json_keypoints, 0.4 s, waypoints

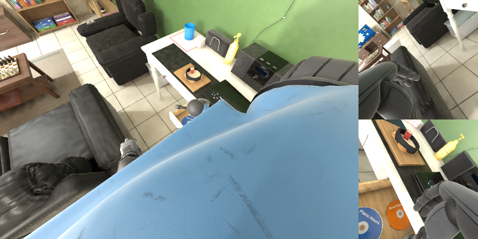R 279 -340 848, -12 -7 -99, 47 -89 0, 44, tips 17 16 124, 26 77 125, 6 77 124, -13 40 66. L 292 51 862, 0 0 -100, -100 0 0, 96, tips 17 13 122, 29 -106 123, 6 -107 125, -18 -107 121. Camera 77 -38 1453, 35 -26 -90, -60 -80 0
{"right": {"points": [293.5, -331.8, 967.3, 264.0, -311.6, 848.3, 293.8, -368.2, 848.5], "thumb": [16.6, 16.4, 123.5], "index": [26.2, 76.7, 124.9], "middle": [5.6, 77.0, 124.5], "ring": [-13.1, 40.0, 66.5]}, "left": {"points": [292.3, 50.6, 981.9, 234.1, 50.9, 862.0, 350.1, 51.0, 861.8], "thumb": [16.9, 12.6, 122.0], "index": [29.1, -106.0, 123.5], "middle": [5.6, -106.9, 124.6], "ring": [-18.0, -107.0, 121.0]}}

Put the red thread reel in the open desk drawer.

{"right": {"points": [401.6, -420.3, 996.8, 391.7, -390.8, 876.6, 417.6, -449.5, 877.2], "thumb": [16.7, 16.5, 123.5], "index": [26.2, 76.4, 124.9], "middle": [5.6, 77.1, 124.4], "ring": [-13.2, 40.2, 66.2]}, "left": {"points": [292.9, 50.4, 981.7, 234.8, 50.6, 861.8, 350.8, 50.7, 861.7]}}
